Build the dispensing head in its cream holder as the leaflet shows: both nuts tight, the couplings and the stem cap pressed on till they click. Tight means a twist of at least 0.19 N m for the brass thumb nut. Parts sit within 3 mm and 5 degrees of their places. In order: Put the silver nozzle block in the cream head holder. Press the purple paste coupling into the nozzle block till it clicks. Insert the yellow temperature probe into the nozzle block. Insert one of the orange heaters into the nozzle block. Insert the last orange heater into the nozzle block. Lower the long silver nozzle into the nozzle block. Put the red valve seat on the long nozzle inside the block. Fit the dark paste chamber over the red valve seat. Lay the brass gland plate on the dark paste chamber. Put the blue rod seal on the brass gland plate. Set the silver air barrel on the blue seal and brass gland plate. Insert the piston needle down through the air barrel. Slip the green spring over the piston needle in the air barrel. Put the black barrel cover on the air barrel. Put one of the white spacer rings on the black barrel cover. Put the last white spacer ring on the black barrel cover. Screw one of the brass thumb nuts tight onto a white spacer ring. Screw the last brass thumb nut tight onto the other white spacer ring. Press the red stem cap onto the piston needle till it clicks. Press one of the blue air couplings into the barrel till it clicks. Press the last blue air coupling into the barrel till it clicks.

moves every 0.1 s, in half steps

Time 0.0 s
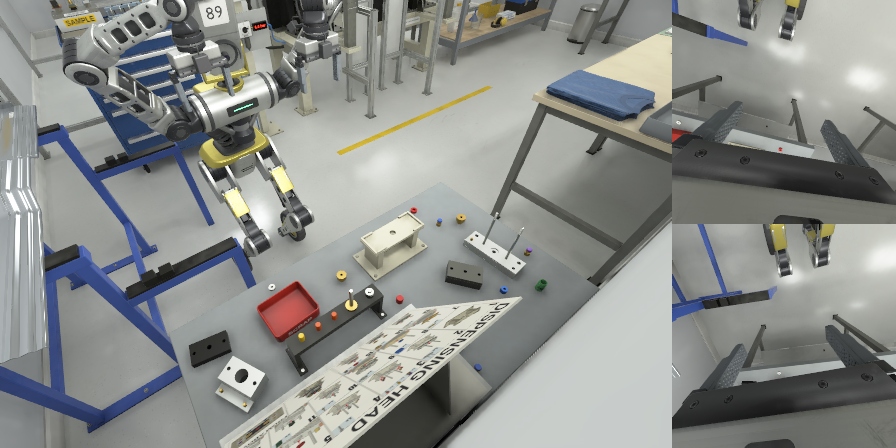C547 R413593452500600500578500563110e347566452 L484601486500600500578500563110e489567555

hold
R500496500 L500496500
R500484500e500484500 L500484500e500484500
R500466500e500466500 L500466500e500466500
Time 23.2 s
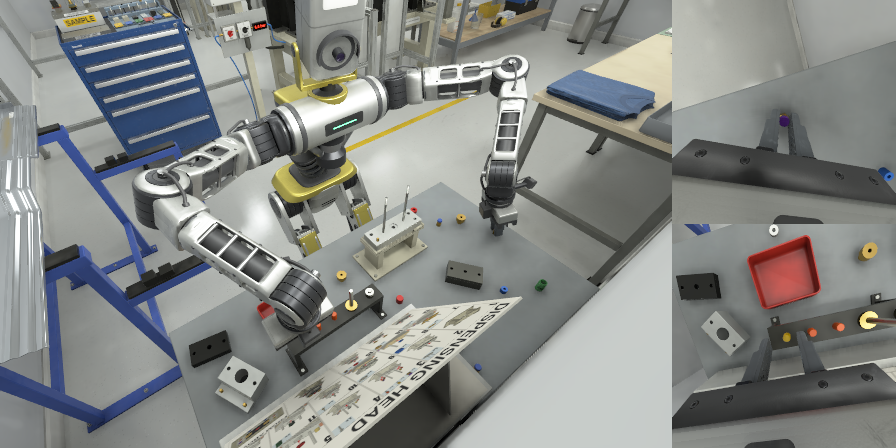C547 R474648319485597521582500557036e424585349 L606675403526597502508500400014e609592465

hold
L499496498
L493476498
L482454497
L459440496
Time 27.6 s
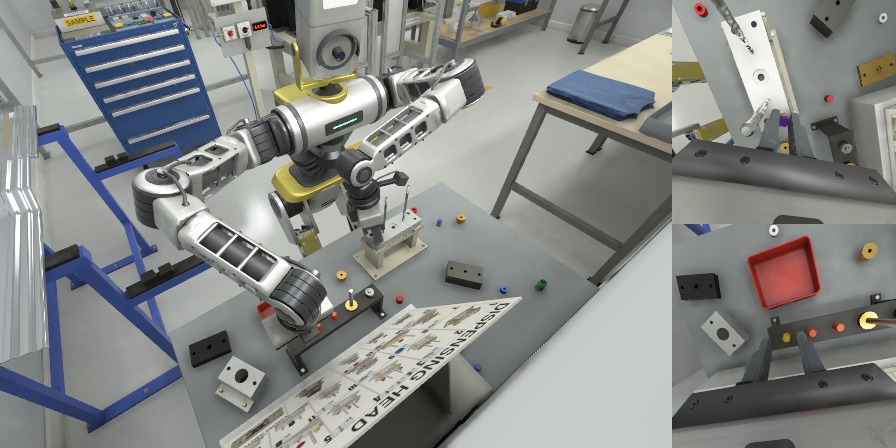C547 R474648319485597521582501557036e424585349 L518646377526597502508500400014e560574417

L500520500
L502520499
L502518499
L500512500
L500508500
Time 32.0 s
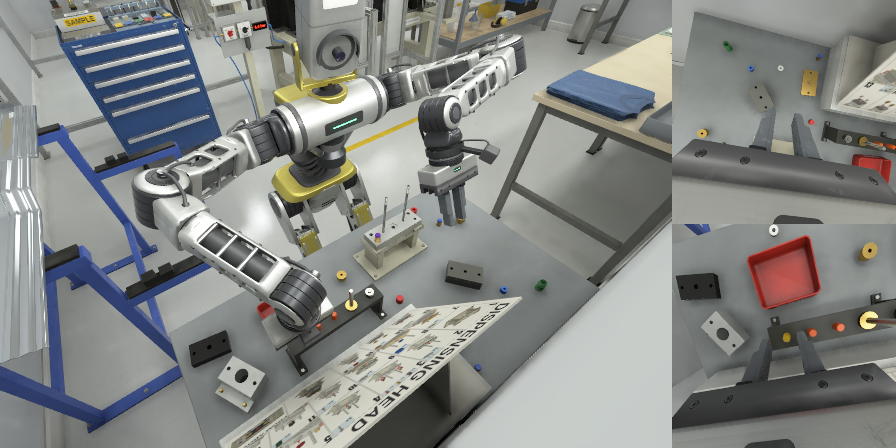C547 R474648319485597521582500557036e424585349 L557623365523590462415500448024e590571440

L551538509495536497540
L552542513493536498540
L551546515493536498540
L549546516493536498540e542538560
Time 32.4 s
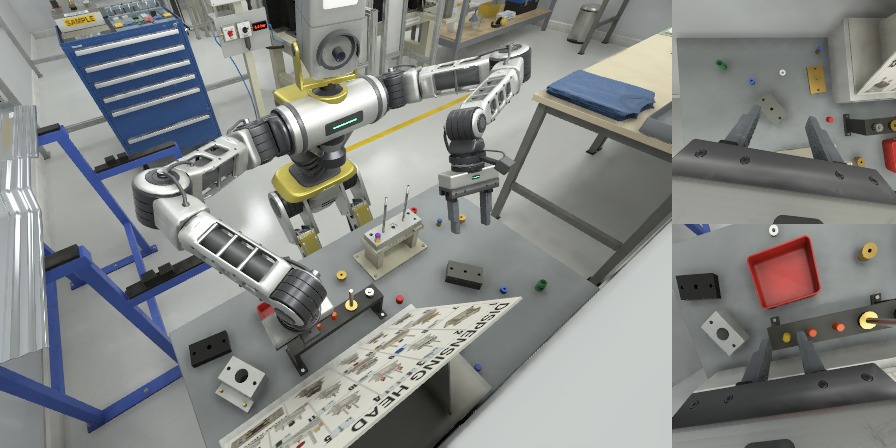C547 R474648319485597521582500557036e424585349 L568632368513588453404500472064e601580451

L549546516493538498540
L552546517493538498540
L552546517494536500540
L549548516494536500540
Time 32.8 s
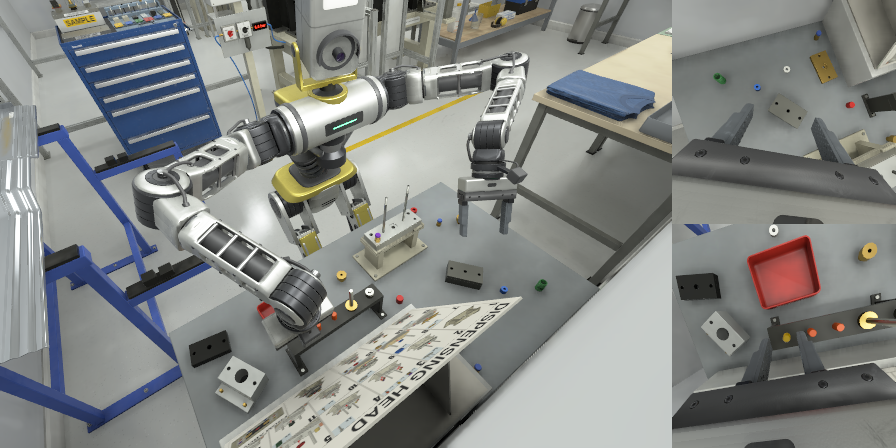C547 R474648319485597521582500557036e424585349 L579642372500585447400500500097e608589465

L547550516494536500527
L545554517494538500500
L538556515494534502500
L526558510494528502500
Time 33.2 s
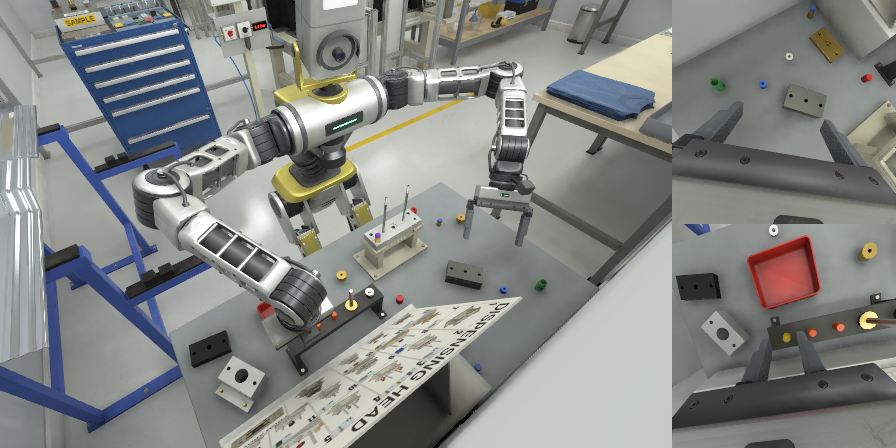C547 R474648319485597521582500557036e424585349 L587652375487583446403499523109e611598475

L514544506496520499500
L507520502
L503504501
L500500500500500500500
hold
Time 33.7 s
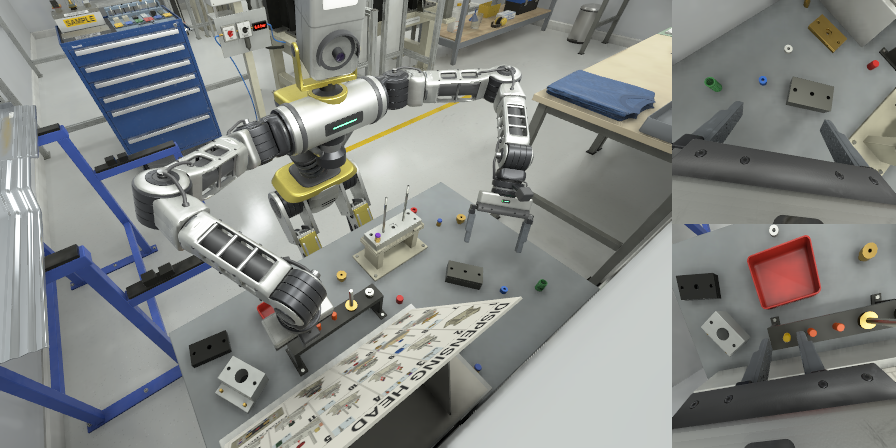C547 R474648319485597521582500557036e424585349 L589658376482582445405500531109e612602476

hold
R501518502
R501534504
R501538504502502499500e496528495
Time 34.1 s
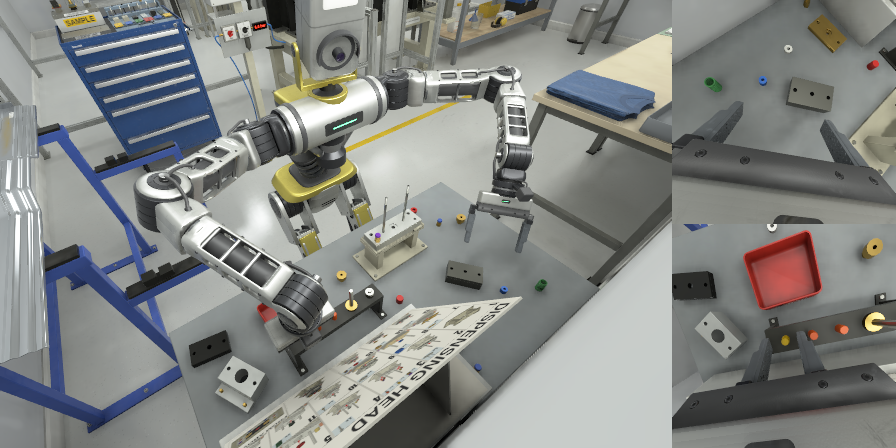C547 R474653320485597521582500557036e424586349 L589658376482582445405500531109e612602476

R501532502e496528495
R500520500
hold
hold
hold
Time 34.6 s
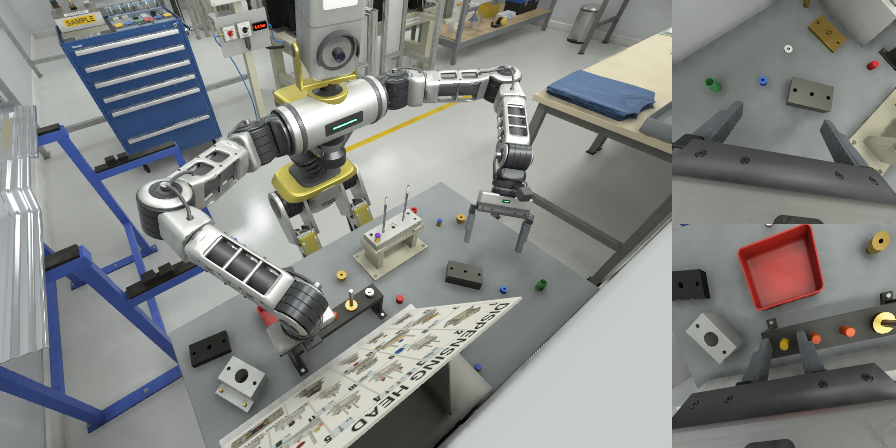C547 R474656320485596522583500556036e424590348 L589658376482582445405500531109e612602476

R500500500500500500464
hold
hold
hold
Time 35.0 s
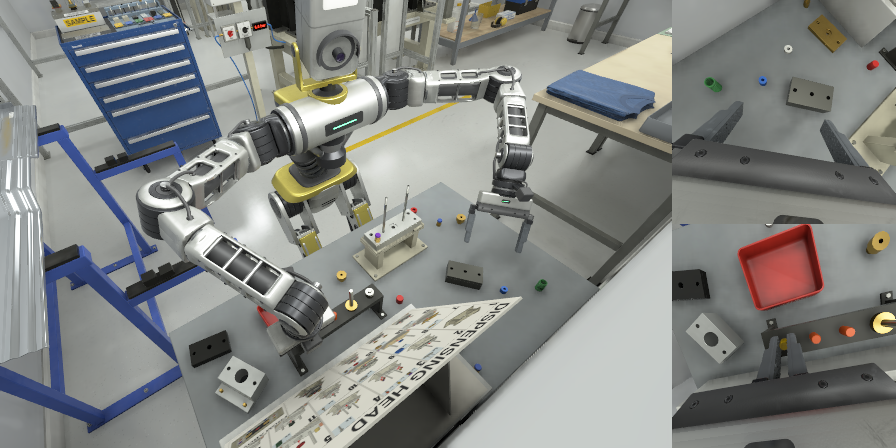C547 R474656320485596522583500556011e424590348 L589658376482582445405500531109e612602476

R500490500
R500472500
R504452501
R511436503500498500500
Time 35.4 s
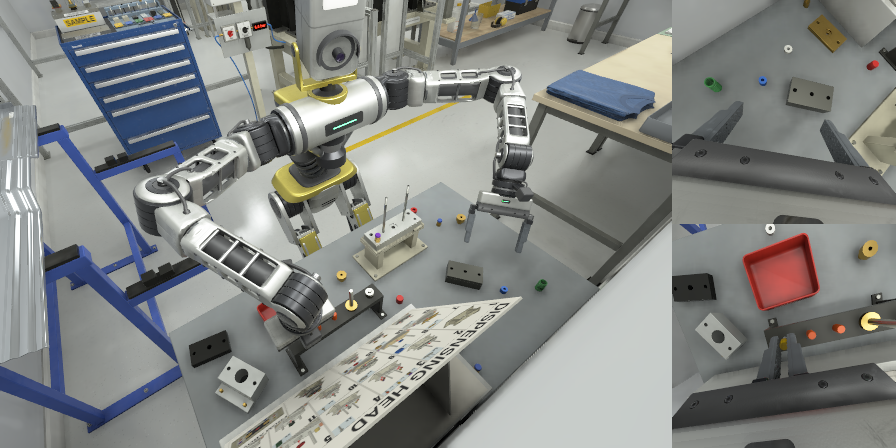C547 R475649320486597522583500556011e423588348 L589658376482582445405500531109e612602476

R533436511
R565450519500496500500
R588468525500494500500e566476490
R600484529500494500500e579478490
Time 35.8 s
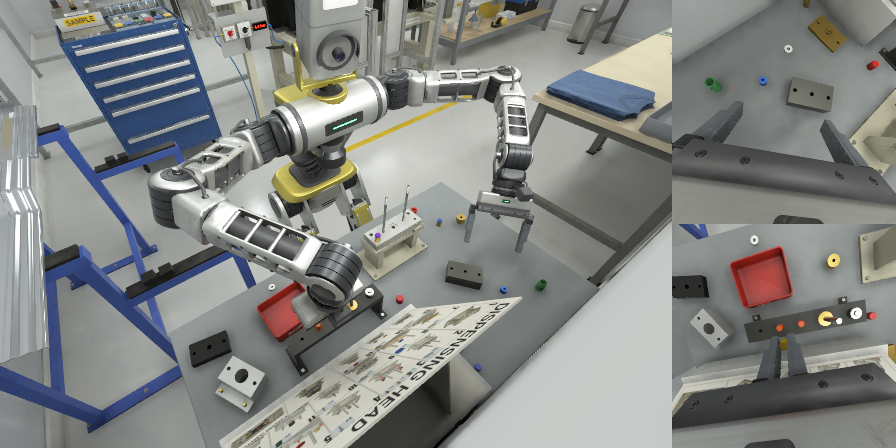C547 R489640324485597521581500559011e432583347 L589658376482582445405500531109e612602476

R602494530500494500500e584486492
R602496530500494500500e587494495
R602496530500494500500e587496502
R601496533499494498500e588498506
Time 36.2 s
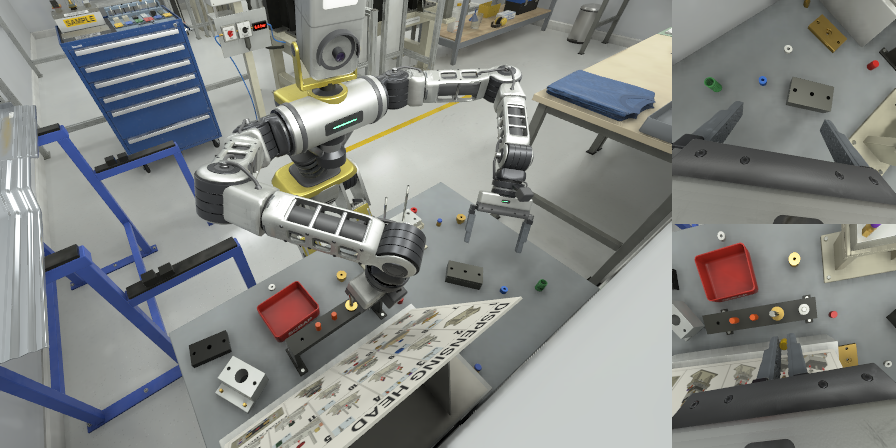C547 R511639331483596521578500562011e451581347 L589658376482582445405500531109e612602476

R597496541499492498500e583498511
R590496551499494498500e576496516
R581494564500494500500
R572494576500494500500
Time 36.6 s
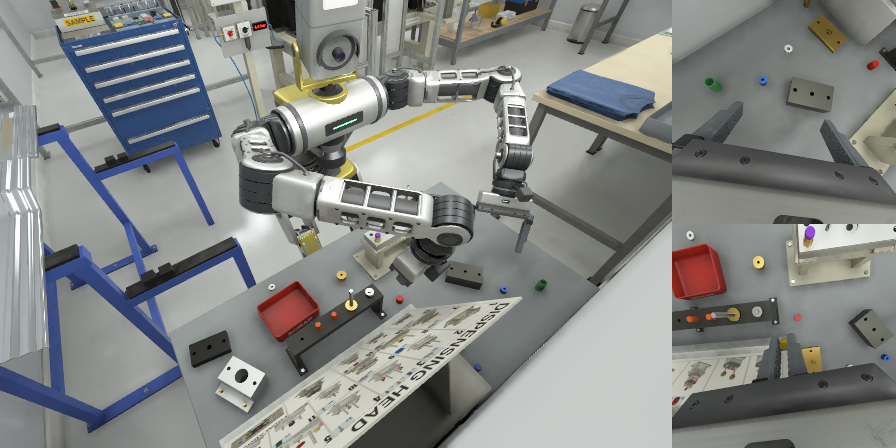C547 R528638342483597520575500566011e468580351 L589658376482582445405500531109e612602476

R564496582500492500500
R560496588499492498500
R556496589502494499500
R554494590502494499500e550488530
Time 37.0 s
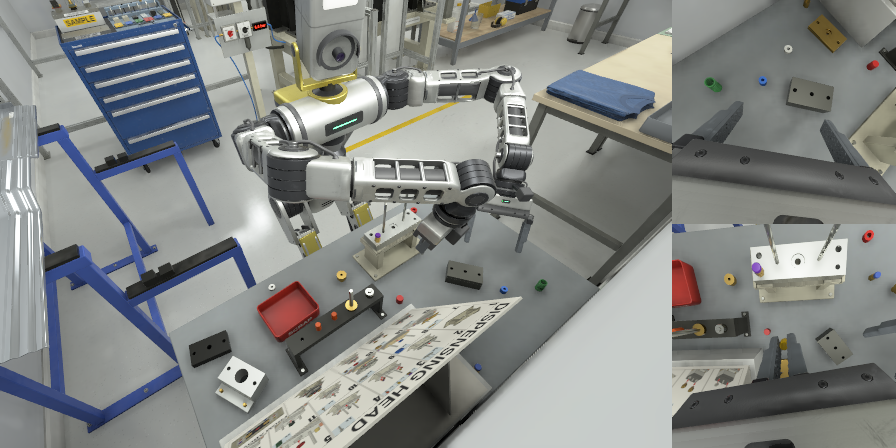C547 R540637360482597519572500570011e478580355 L589658376482582445405500531109e612602476

R552496591500494500500
R547498594500494500500
R528508596500494500500
R501520596500492500500
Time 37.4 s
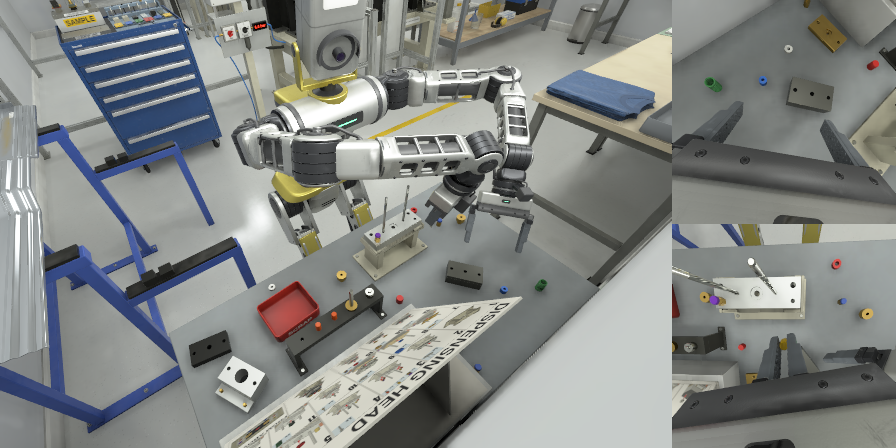C547 R549638383480597517568501573011e488578362 L589658376482582445405500531109e612602476

R479524584501494497500
R467522561502496499500
R470516532e487494494
R485508513500498500500e493494498
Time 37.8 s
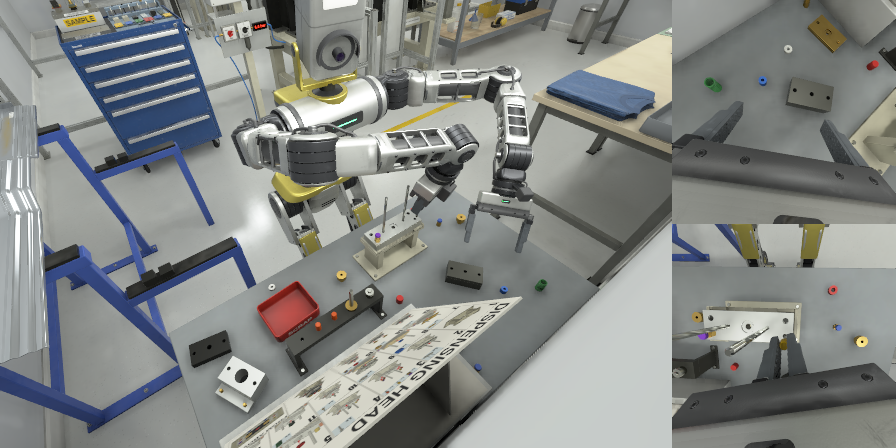C547 R543642395480597517566500575011e487577362 L589658376482582445405500531109e612602476

Re498496501
hold
hold
R500508500
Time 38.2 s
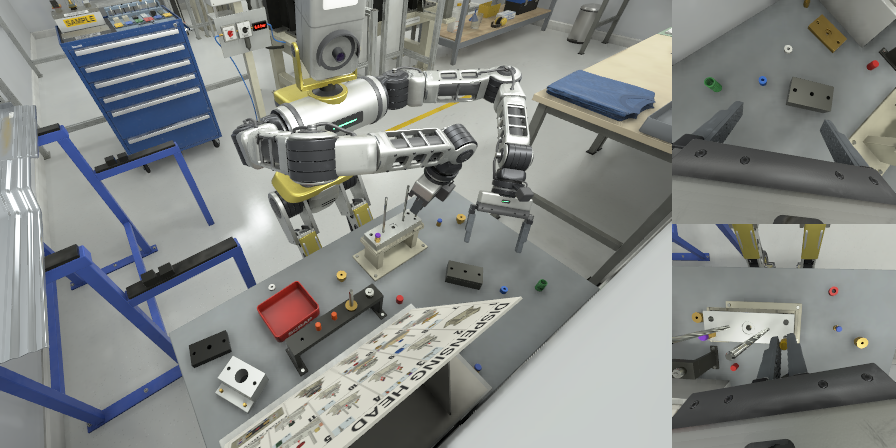C547 R543642395480597517565500576011e487576362 L589658376482582445405500531109e612602476

R500516500
R498522501
R500522500
R500524500
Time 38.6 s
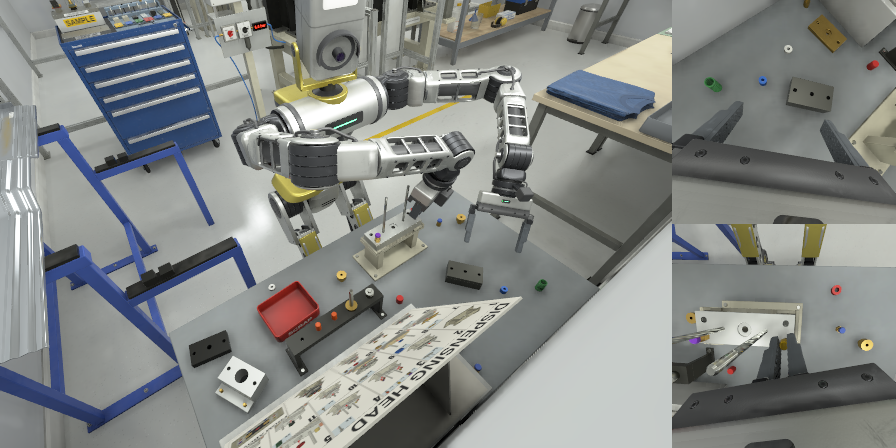C547 R543646395480597517565500576011e487578361 L589658376482582445405500531109e612602476

R500522500
R500514500
hold
hold
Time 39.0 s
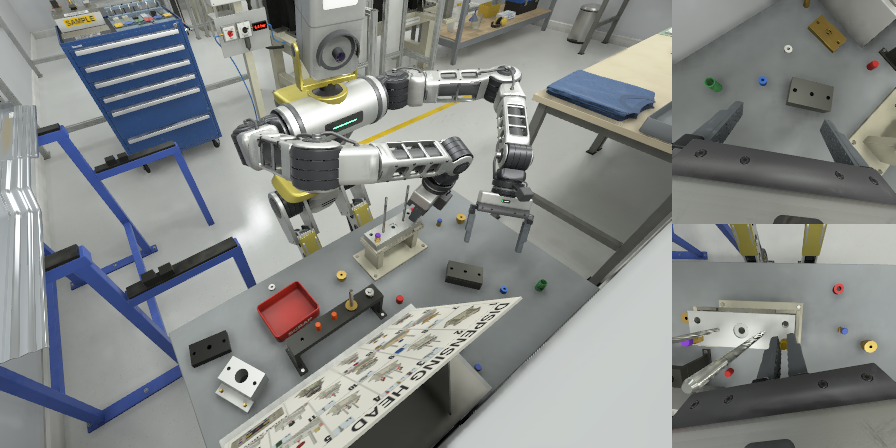C547 R543649395480597517565500576011e488580361 L589658376482582445405500531109e612602476

R500502500500500500512
hold
hold
hold
R500496500
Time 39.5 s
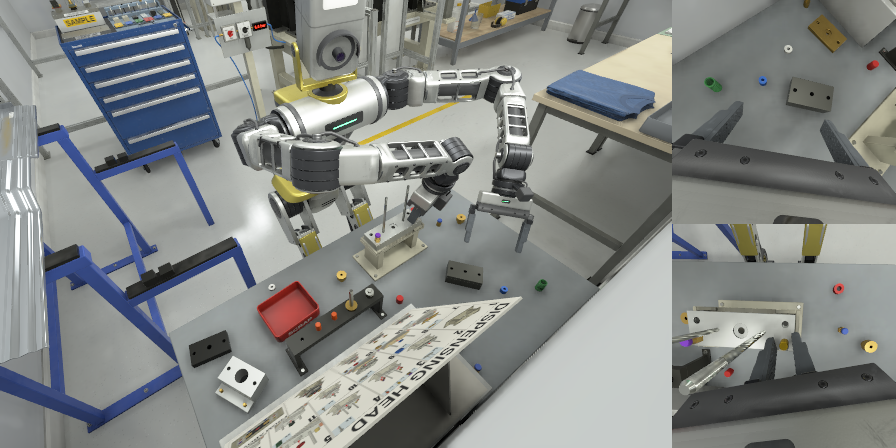C547 R543649395480597517565500576023e488580361 L589658376482582445405500531109e612602476

R499480498
R499462496500502500500
R494460487502514499500
R486468477503528501500
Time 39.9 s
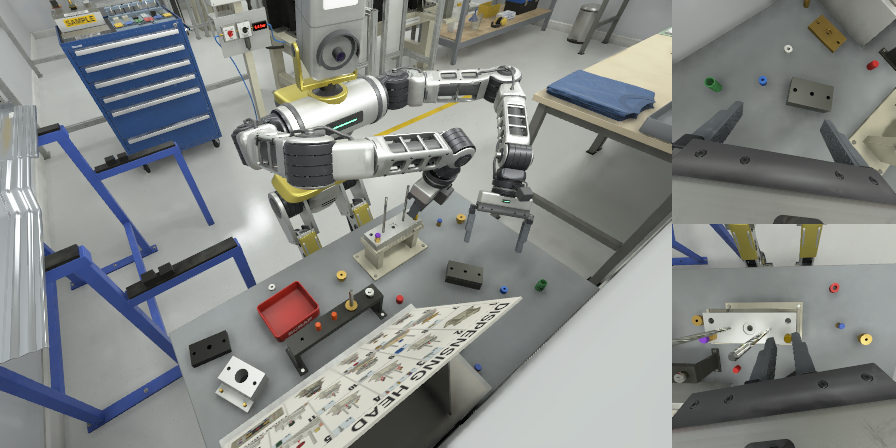C547 R542642393482597519570499571023e485577360 L589658376482582445405500531109e612602476

R483482468503536501500e464484484
R483492466501538502500
R483496466501538502500
R483498468503538501514
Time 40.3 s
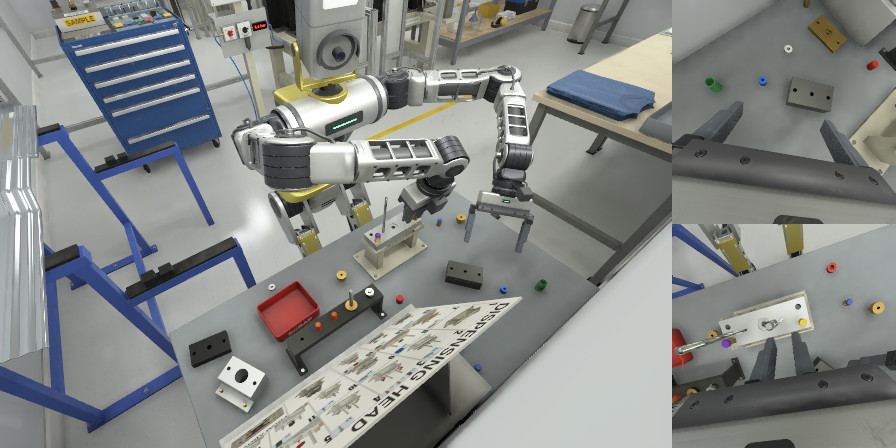C547 R539640386486596523586500552023e478575357 L589658376482582445405500531109e612602476

R485496465503538501500
R485496465503536501500
R485496465502536499500
R483496466500538500500
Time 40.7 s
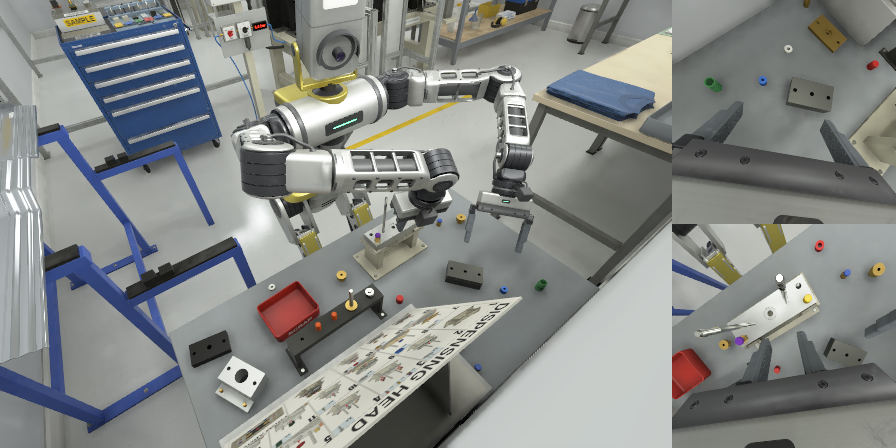C547 R535639378494596529597499523037e469575353 L589658376482582445405500531109e612602476

R483496466501538502500e462490493
R485496465503538501500e463490495
R485496465502538499500
R484496463502538499500
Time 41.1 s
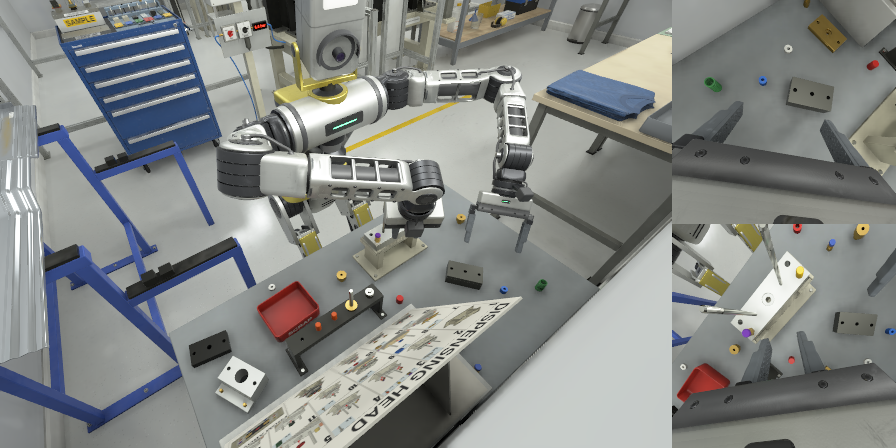C547 R532638370502595530600500494037e461573351 L589658376482582445405500531109e612602476

R484496463502536499500
R483496466502536499500
R481496468502538499500
R481496468502538499500
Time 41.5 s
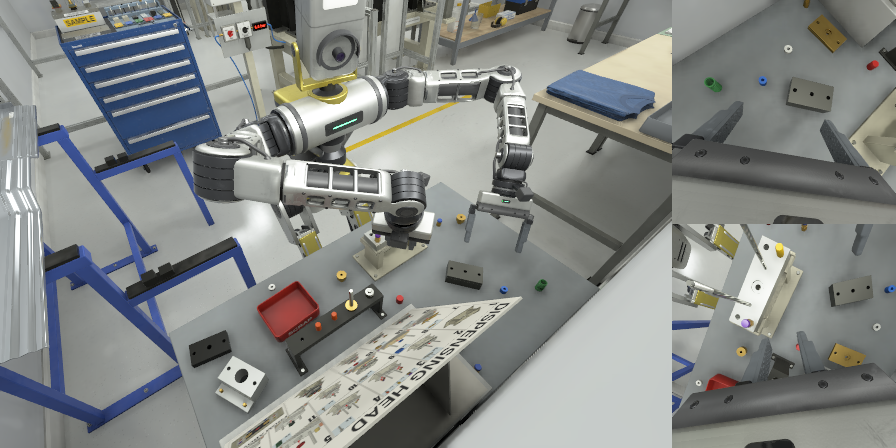C547 R528638363511595530594500467037e452573350 L589658376482582445405500531109e612602476

R480496471502538499500e461492502
R477496474502538499500e459490505
R476496476502538499500e458492505
R473496475500536500500
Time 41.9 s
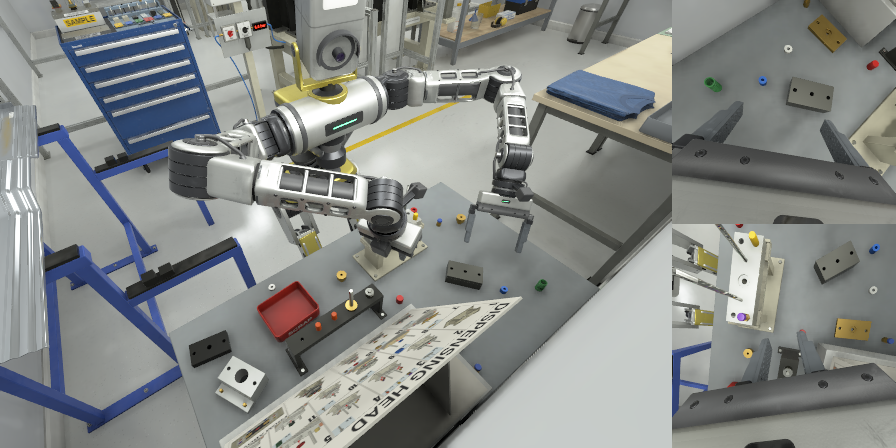C547 R524637357520594527581500442037e443572351 L589658376482582445405500531109e612602476

R472496477500536500500
R471496480501538497500
R469496483501538497500
R468496485502538499500
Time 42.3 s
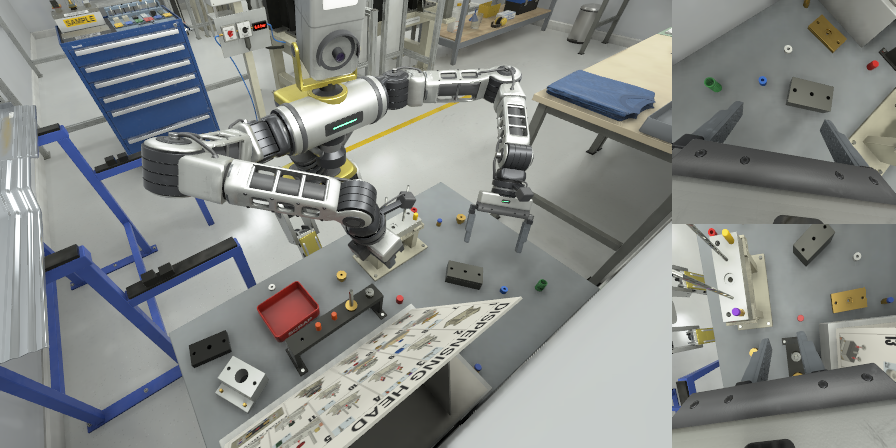C547 R517636353528594521562499422037e433571352 L589658376482582445405500531109e612602476

R467496488502538499500e450512508
R465496488502538499500e445524505
R461498489502536499500e444526507
R461496489500536500500e447518513
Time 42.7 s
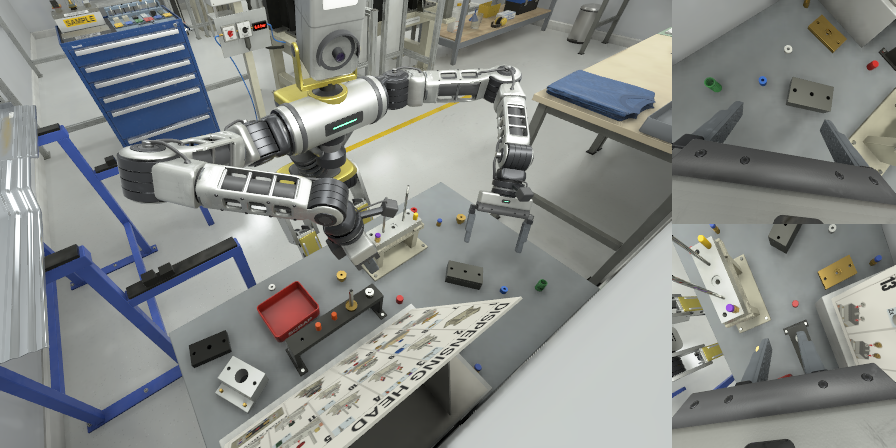C547 R511635351533593515541500409037e422575354 L589658376482582445405500531109e612602476

R462496491499538498500e448522514
R461496489499538498500e450526514
R461496489501538497500
R463496489501538497500
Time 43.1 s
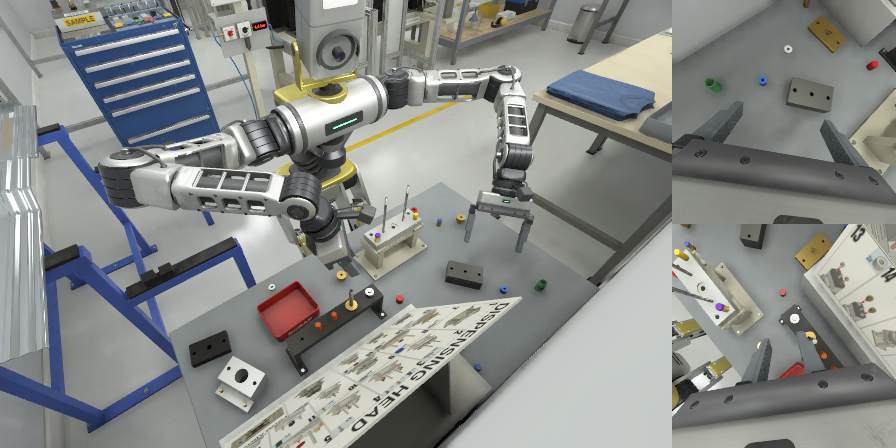C547 R501634348538593504510500401037e410580357 L589658376482582445405500531109e612602476

R463498489500538500500e459526517
R463498489500536500500e463530516
R467500488499536498500
R470502486499538498500
